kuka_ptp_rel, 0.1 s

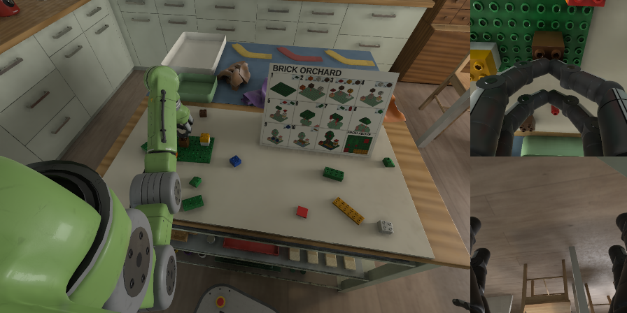R joints 52 -14 40 91 122 136 67, 305 -528 824, 3 -20 -98, 99 12 0, 126, tips 18 -74 147, 18 74 147, -18 74 147, -18 -74 147. L joints 28 4 69 43 49 -131 -51, 546 441 934, 20 8 -98, -33 95 1, 0, tips 18 5 145, 18 -5 146, -18 -5 146, -18 5 146. Torso joints 673. Base. Head 24 52. Camera 99 28 1513, 56 25 -79, 40 -92 0

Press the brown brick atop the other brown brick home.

R: PTP_REL {A1 0.11, A2 -0.02, A3 0.00, A4 0.02, A5 0.08, A6 -0.02, A7 -0.07}
L: PTP_REL {A1 -0.03, A2 0.00, A3 1.02, A4 -0.42, A5 0.64, A6 -0.97, A7 0.69}
